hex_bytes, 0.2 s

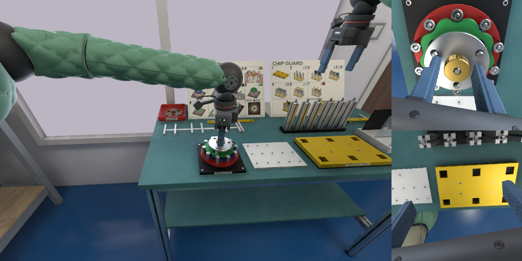R 493 126 595, 0 100 0, 97 0 23, 110. L 87 334 462, 0 100 0, 17 0 99, 40. Base. Camera 425, 0 54 84, 100 0 0

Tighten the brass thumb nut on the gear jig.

8057FE8028008008000007FB8057FD800800800A36800800800
